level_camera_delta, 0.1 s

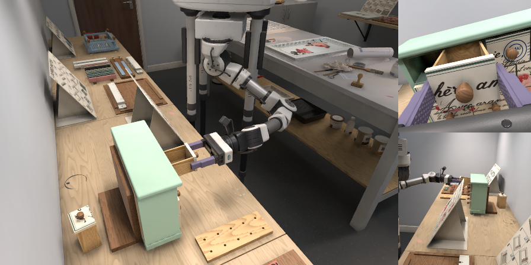R -30 519 650, -91 5 -40, -40 0 91, 74. Base. Camera 718, 0 55 83, 100 0 0

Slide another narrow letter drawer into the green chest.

R495505501498497505490
